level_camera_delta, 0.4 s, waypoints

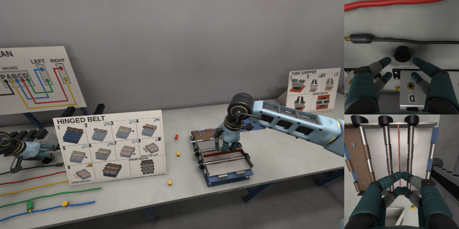R 216 456 309, 0 100 0, 16 0 -99, 0, tips 19 -5 130, 19 6 131, -19 6 130, -19 -5 131. L -627 555 334, -6 93 37, -99 0 -17, 42, tips 18 30 131, 19 -29 131, -19 -29 131, -19 29 131. Base. Camera 590, 0 66 75, 100 0 0

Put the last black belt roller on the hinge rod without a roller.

R500500500t500507497i500488494m500488494r500512494 L500512500500500500474t500488500i500512500m500512500r500488500 B500500500
